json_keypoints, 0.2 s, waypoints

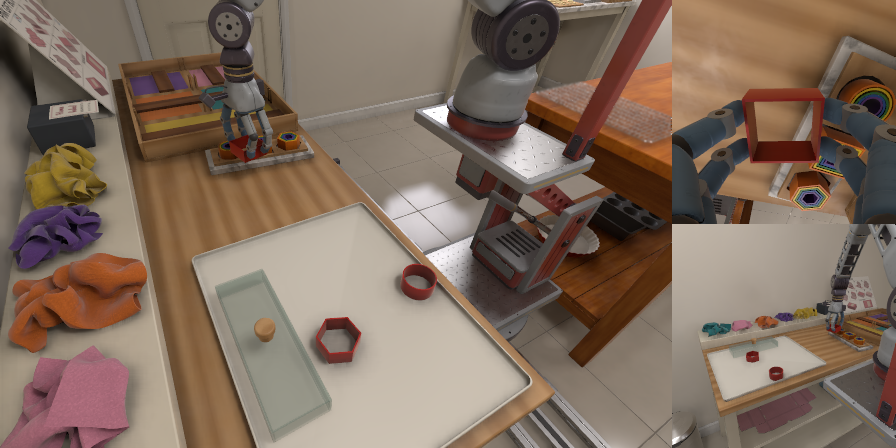R 727 -217 935, 1 0 -100, 28 -96 0, 55, tips 18 -35 146, 18 36 146, -18 35 146, -18 -36 146. Base. Camera 914 527 1359, -37 -65 -67, -88 47 4
{"arm": {"points": [726.5, -217.5, 1054.8, 716.8, -181.2, 934.7, 737.7, -253.4, 934.8], "thumb": [18.4, -35.5, 146.4], "index": [18.4, 35.7, 146.5], "middle": [-18.4, 35.4, 146.3], "ring": [-18.4, -35.8, 146.3]}, "base": [0.0, 0.0, 0.000]}

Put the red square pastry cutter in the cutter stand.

{"arm": {"points": [693.8, -270.8, 1053.8, 693.3, -240.8, 933.8, 694.4, -301.1, 933.9], "thumb": [18.4, -26.9, 144.8], "index": [18.4, 23.0, 144.0], "middle": [-18.4, 22.6, 143.7], "ring": [-18.4, -23.4, 143.7]}, "base": [0.0, -0.1, 0.000]}
